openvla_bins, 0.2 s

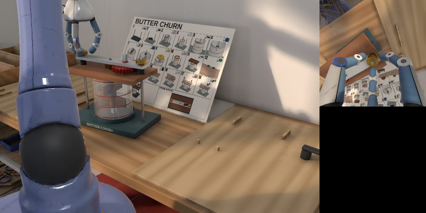R -235 -172 1073, 1 92 39, 9 -39 91, 38, tips 0 -27 147, 23 14 146, -24 13 147. Base. Camera 475, -1 -92 -39

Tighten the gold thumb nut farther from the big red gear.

128 128 128 128 128 128 54 128 132 128 125 126 128 131 126 128 128 128 128
